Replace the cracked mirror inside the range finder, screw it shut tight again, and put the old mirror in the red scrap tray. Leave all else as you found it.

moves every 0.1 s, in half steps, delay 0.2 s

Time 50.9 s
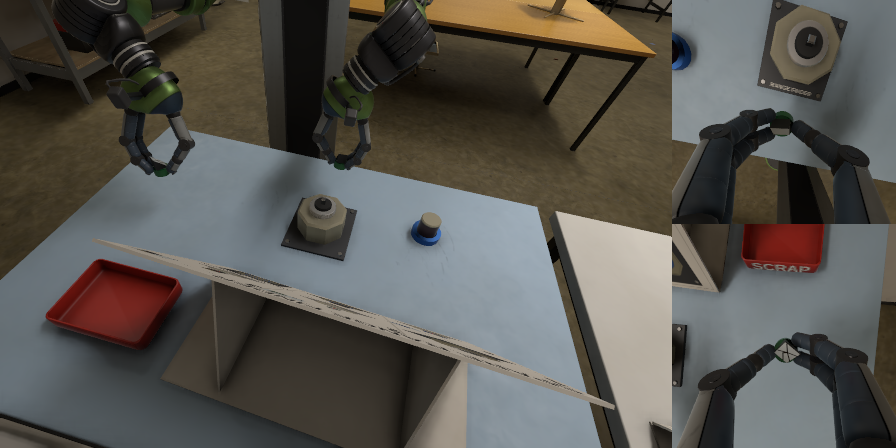C549 R430594361498592461400500507016t500483644i512517646m488517646e439542466 L507596374497599486401498513016t500517644i512483646m488484646e543542462

L476502437510516491500
L480510447510514491500
L485514460510510493500
L489516471507508494500
L495512482
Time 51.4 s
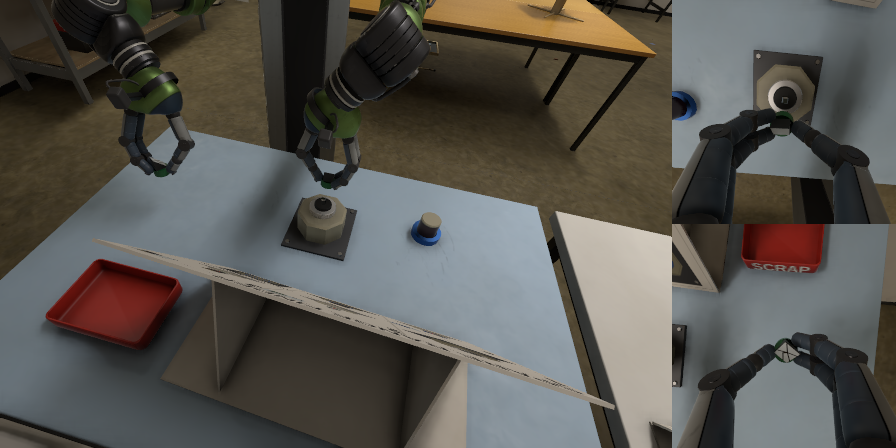C549 R430594361498592461400500507016t500483644i512517646m488517646e439542466 L501596359501600493404502526016t500517644i512483646m488484646e537536441

L497506492501502498500
hold
hold
hold
hold
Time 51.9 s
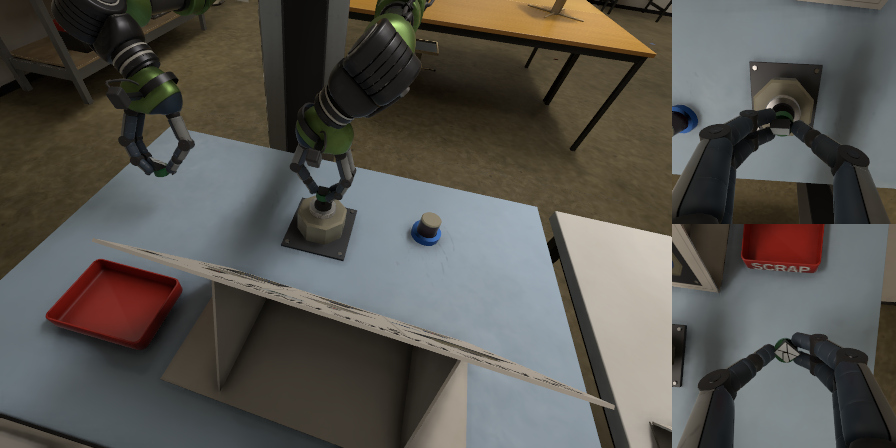C549 R430594361498592461400500507016t500483644i512517646m488517646e439542466 L500598355503600496404504529016t500517644i512483646m488484646e536534437

hold
hold
L504500502
hold
hold
Rt500509497
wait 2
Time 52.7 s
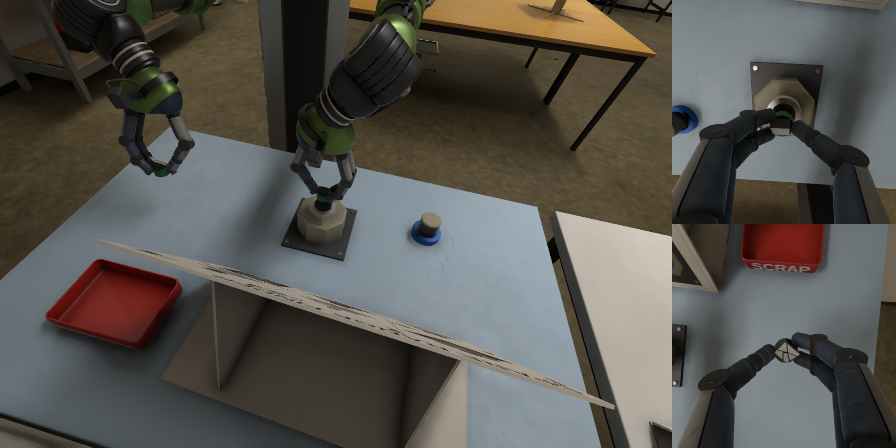C549 R430594361498592461400500507017t500483644i512517646m488517646e439542466 L501598355503600496404504529016t500517644i512483646m488484646e536534437

L501498503499502497500t500490496i500511496
L500500504497504497500
L500502504498504495500
L500506504
L501508503
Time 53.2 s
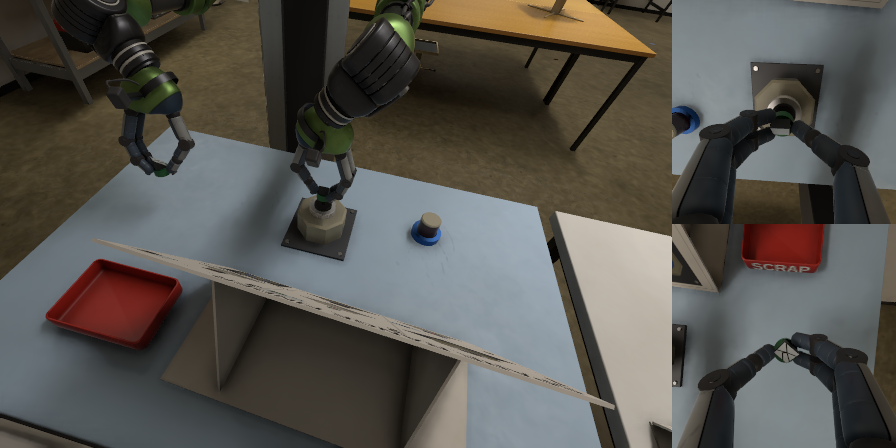C549 R430594361498592461400500507017t500483645i512517646m488517646e439542466 L501598356504600495405506530016t500517644i512483646m488484646e536534437

L501510503
L501510503
L501510503
L501510503
L501510503
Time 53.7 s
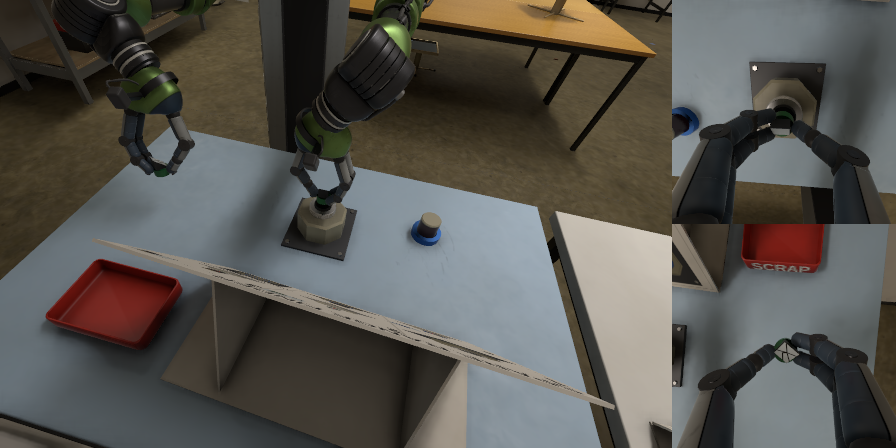C549 R430594361498592461400500507017t500483645i512517646m488516646e439542466 L501600356505600495405507531016t500517644i512483646m488484646e535534437

L501508503
hold
hold
L501500503
hold
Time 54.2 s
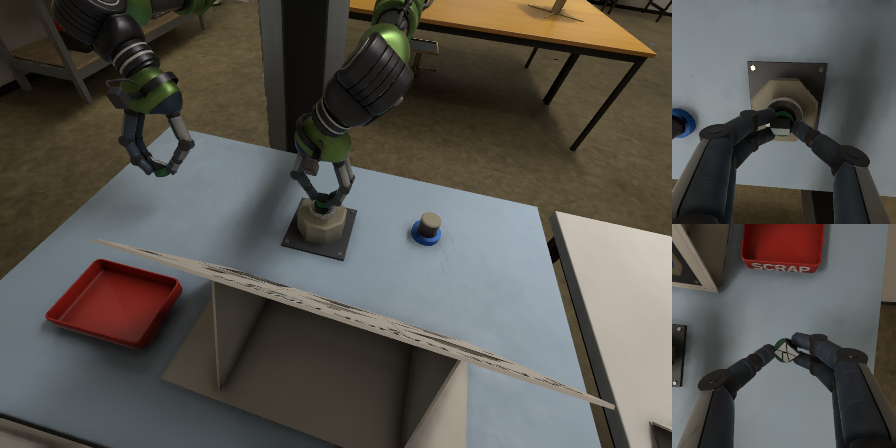C549 R430594361498592461400500507017t500483645i512517646m488516646e439542466 L501602356505600495405507531016t500517644i512483646m488484646e535534436

hold
Lt500495498i500505498m500505498
Lt500500501i500501500m500500501
Lt500501500i500498500m500498500
L501500503499498502500t500503500i500497500m500497500
Lt500504500i500496500m500496500
L502496501500500500500t500509500i500492500m500491500
L502478501t500512500i500487500m500487500
L504458502498502499500t500510500i500490500
L516440503495498502500
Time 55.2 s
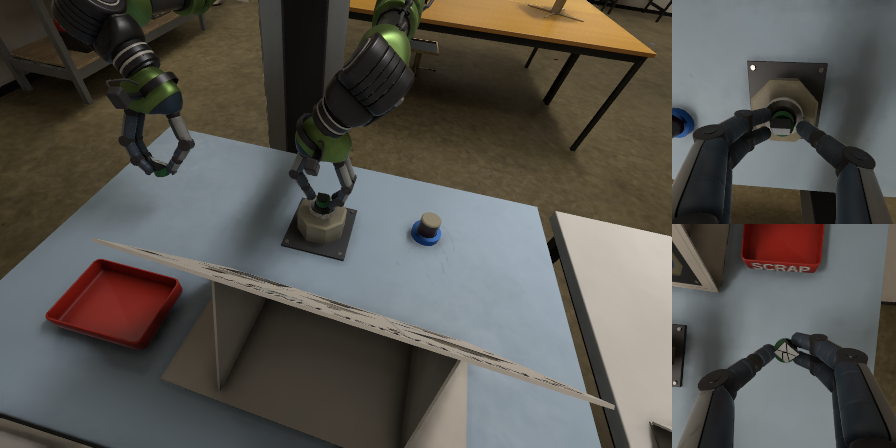C549 R430594361498592461400500507017t500483645i512517646m488516646e439542466 L501600356505600495405506531039t500529645i512471647m488472647e535534437

L538436504490492502500
L574456502482482505500
L604482503475476506500t500501500
L625506503473472507500
L630518503473472507500
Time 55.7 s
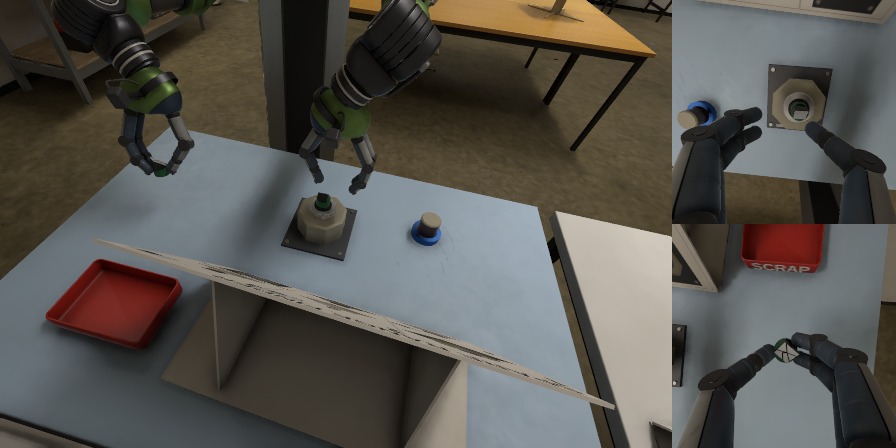C549 R430594361498592461400500507017t500483645i512517646m488516646e439542466 L511591355503599486403506522047t500532645i512468646m488468647e540538445

L626528502473472507500
L621536504475476506500
L610542503479478504500
L598544502481482503500
L582542502484486502500
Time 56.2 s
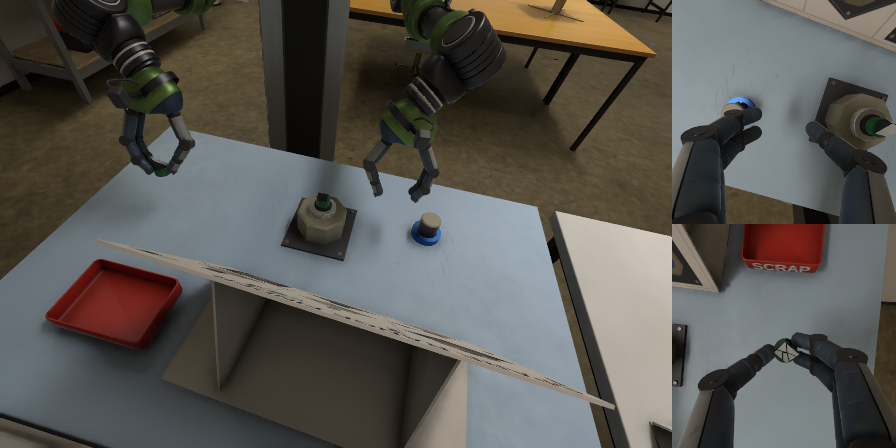C549 R430594361498592461400500507017t500483645i512517646m488516646e439542466 L541598355502594466400502500047t500533645i512468646m488468647e547541459

L569538502486488502500
L556530503490490502500
L540522503493492501500
L525512502
hold
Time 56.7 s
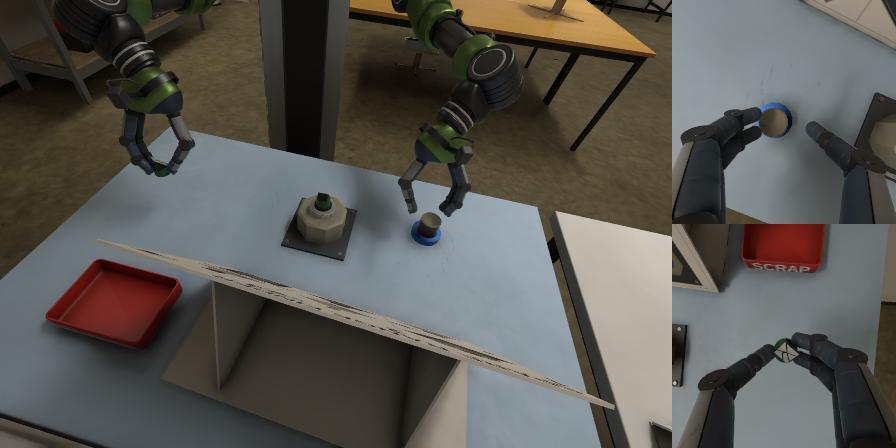C549 R430594361498592461400500507017t500483645i512517646m488516646e439542466 L553605355503591459400500492047t500533645i512468646m488468647e548542462

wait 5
L499498502
hold
hold
L498516504
L498532504
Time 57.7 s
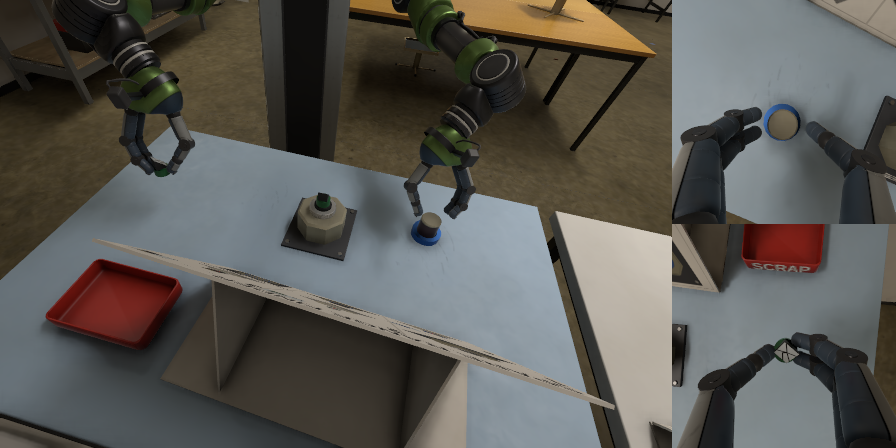C549 R430594361498592461400500507017t500483645i512517646m488516646e439542466 L555606355504591458400500491047t500533645i512468646m488468647e548542462

L498540504
L499538502
L499532502
L501524503
L501514503
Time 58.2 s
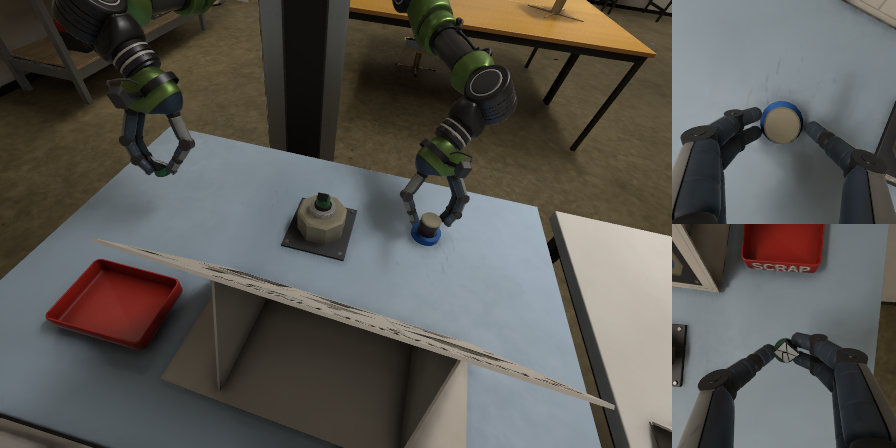C549 R430594361498592461400500507017t500483645i512517646m488516646e439542466 L554614355504591458400500491047t500533645i512468646m488468647e549541461

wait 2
L499498502
hold
Lt500496500i500504500m500504500
Lt500489500i500512500m500512500
Lt500497500i500503500m500503500
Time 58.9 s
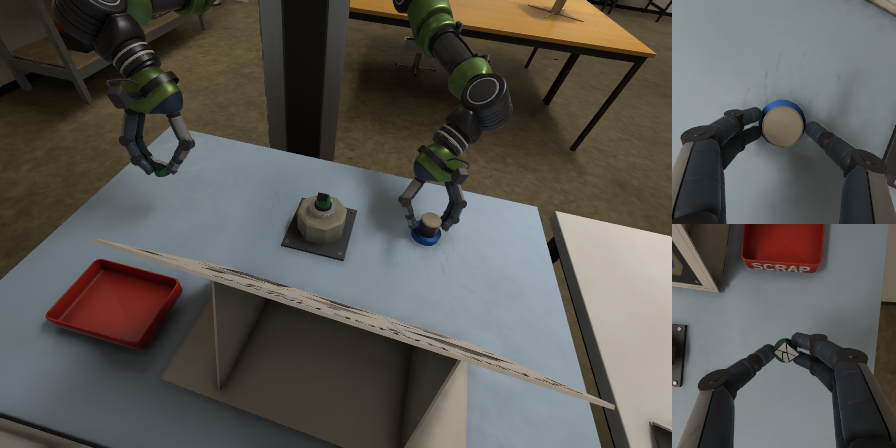C549 R430594361498592461400500507017t500483645i512517646m488516646e439542466 L554615355504591458400500491044t500531645i512470647m488470647e549541461

Lt500499500i500502500m500502500
Lt500499500i500501500m500501500
Lt500493499i500506499m500506499
Ri500488495 Lt500489497i500510498m500510498
Lt500487496i500511497m500510497
L499496502
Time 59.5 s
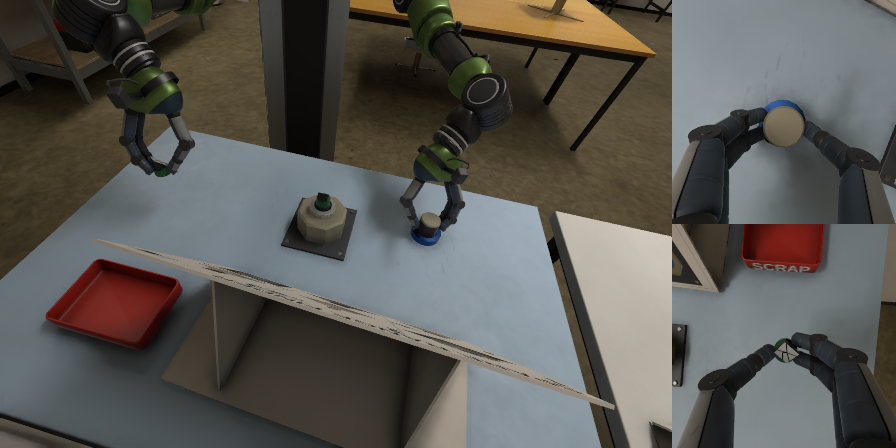C549 R430594361498592461400500507017t500483645i512517646m488516646e439542466 L554615355504591458400500491033t500526645i512474647m488476647e549541461

L499482502i500511497m500510497
L499464502
L493442501500502500500
L482428501500506500500
L458418501500512500500
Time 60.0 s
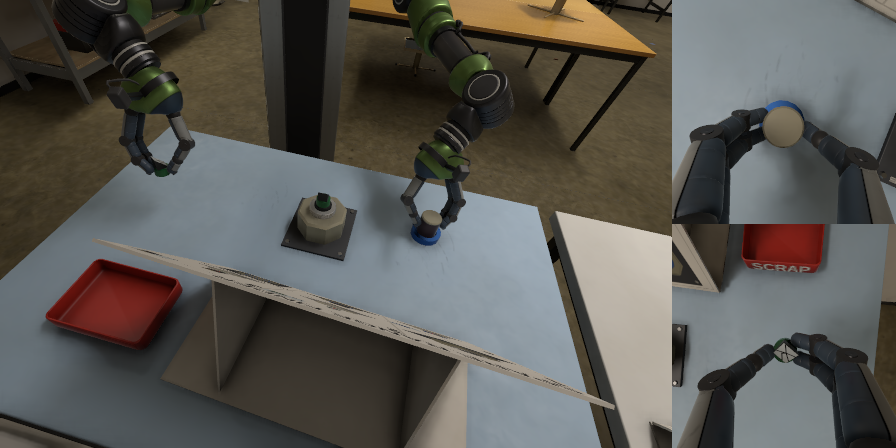C549 R430594361498592461400500507016t500482645i512516646m488516646e439542466 L554610355504591458400500492031t500525645i512475647m488477646e548542462

L436414502500518500500
L413416503502524501500
L401422502502528501500
L392434502502530501500
L387446502502530501500
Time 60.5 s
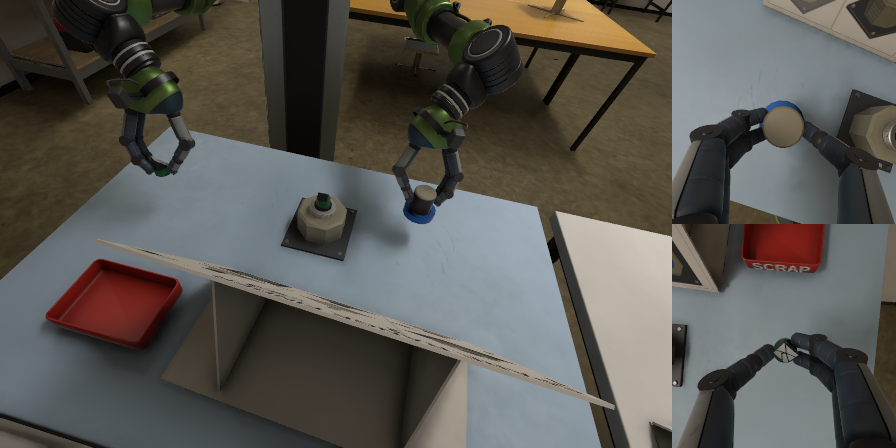C549 R430594361498592461400500507016t500482645i512516646m488516646e439542466 L540593355498591459400500506031t500525645i512475647m488477646e547542463

L388462505502526501500
L394476503502524501500
L403490502502520501500
L413498503502518501500
L426502504502514501500
